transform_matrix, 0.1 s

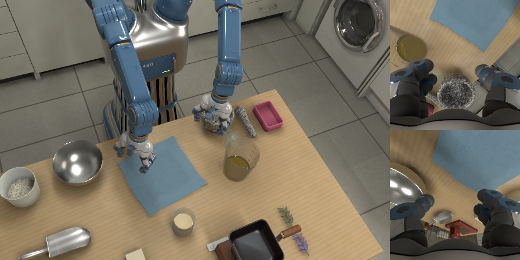R 655 -259 146, 10 -22 -97, 74 67 -7, 69, tips 0 -46 116, 15 45 118, -15 45 118. L 628 31 176, 12 -21 -97, -74 -67 6, 66, tips 0 45 116, 15 -44 118, -15 -44 118. Camera 1215 -388 1238, -46 28 -84, 40 91 9
right matrix: -0.661 0.743 0.103 0.655 0.712 0.665 -0.223 -0.259 -0.235 -0.074 -0.969 0.146; gripper: 0.069; thumb: 0.000 -0.046 0.116; index: 0.015 0.045 0.118; middle: -0.015 0.045 0.118
left matrix: 0.662 -0.740 0.121 0.628 -0.710 -0.671 -0.214 0.031 0.239 0.056 -0.969 0.176; gripper: 0.066; thumb: 0.000 0.045 0.116; index: 0.015 -0.044 0.118; middle: -0.015 -0.044 0.118

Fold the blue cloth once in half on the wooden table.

right matrix: -0.544 0.831 0.116 0.665 0.791 0.554 -0.259 -0.261 -0.279 -0.049 -0.959 0.124; gripper: 0.071; thumb: 0.000 -0.047 0.116; index: 0.015 0.046 0.118; middle: -0.015 0.046 0.118
left matrix: 0.548 -0.828 0.122 0.638 -0.785 -0.559 -0.266 -0.006 0.288 0.050 -0.956 0.158; gripper: 0.069; thumb: 0.000 0.047 0.115; index: 0.015 -0.045 0.118; middle: -0.015 -0.045 0.118
